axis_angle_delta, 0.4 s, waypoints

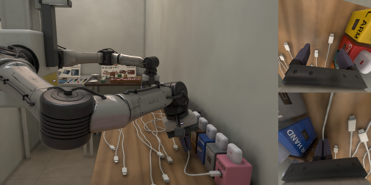R 591 -307 29, 30 0 -95, -95 4 -30, 2. L 560 338 68, 0 5 -100, 100 0 0, 79. Base. Camera 392 -934 333, 8 98 -21, 100 -8 1

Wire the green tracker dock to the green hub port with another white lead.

right position: 0.0 0.1 -1.0; rotation: 0.24 -0.82 0.51 0.7; gripper: 1.7
left position: 0.0 0.0 0.0
base: 0.0 0.0 0.0
